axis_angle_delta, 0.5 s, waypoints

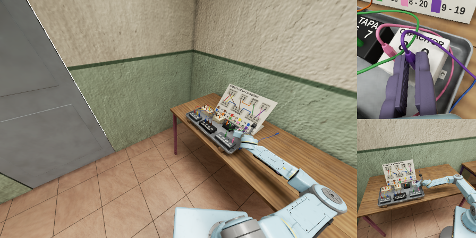R 651 -253 105, 86 -31 -40, -34 -94 0, 9. Base. Camera 24 190 742, 76 5 -64, 6 -100 0

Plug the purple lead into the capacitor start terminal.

position: 0.1 0.0 -0.9; rotation: 0.10 0.99 -0.05 0.4; gripper: 0.0
base: 0.0 0.0 0.0
